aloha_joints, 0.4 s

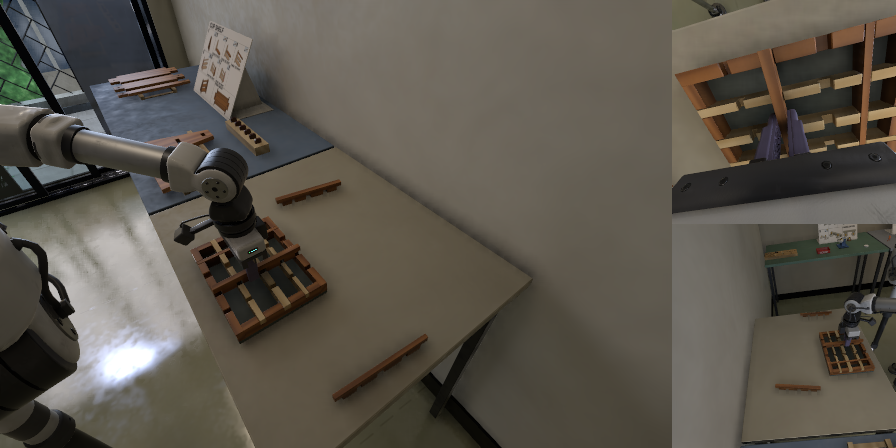R joints -98 102 98 140 88 76 141, 513 149 47, 0 0 -100, 5 100 0, 10. Torso joints 608. Base. Camera 391 -282 542, 46 59 -67, 78 -62 -1
[-1.706, 1.772, 1.707, 2.448, 1.543, 1.326, 2.465, 0.09, 0.608, 0.000, 0.000, 0.000]

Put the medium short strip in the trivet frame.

[-1.701, 1.765, 1.726, 2.447, 1.562, 1.319, 2.461, 0.00, 0.608, 0.000, 0.000, 0.000]
